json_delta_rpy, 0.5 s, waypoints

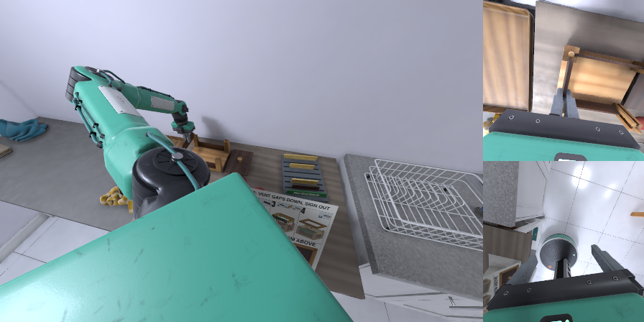R 429 -330 293, 0 0 -100, -34 -94 0, 110. L 209 847 132, 0 0 -100, 69 -72 0, 5. Base. Head 58 48. Camera 94 69 753, 35 57 -75, 85 -53 0

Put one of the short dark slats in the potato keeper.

{"right": {"position": {"x": 0.0, "y": -0.2, "z": -0.1}}, "left": {"position": {"x": 1.5, "y": -0.1, "z": -29.0}, "rotation": {"roll": 0.1, "pitch": 0.5, "yaw": -0.5}, "grip": 0.00}, "base": {"forward": 0.0, "left": -0.1, "turn_left": 0.0}, "head": {"pan": -0.1, "tilt": 0.0}}
